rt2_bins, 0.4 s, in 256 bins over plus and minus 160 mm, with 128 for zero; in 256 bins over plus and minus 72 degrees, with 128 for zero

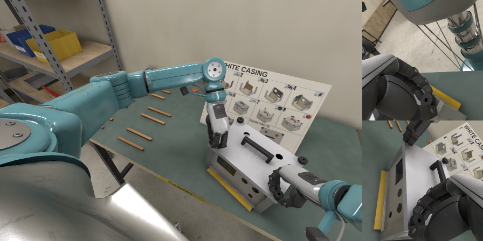R 380 -54 1008, 0 -1 -100, 69 72 -1, 17, tips 14 30 124, 24 61 125, 7 63 125. L 421 167 1008, 0 -1 -100, 56 83 0, 17, tips 14 -29 124, 24 -62 125, 6 -61 125. Base. Head 39 47. Camera 106 50 1442, 54 43 -73, 63 -78 0

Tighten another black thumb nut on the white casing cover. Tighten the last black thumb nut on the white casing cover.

0 128 127 128 128 128 77 199 126 115 131 129 133 129 128 135 130 128 129 129 128 128 78 200 128 139 131 129 121 130 128 122 129 128 128 128 128 128
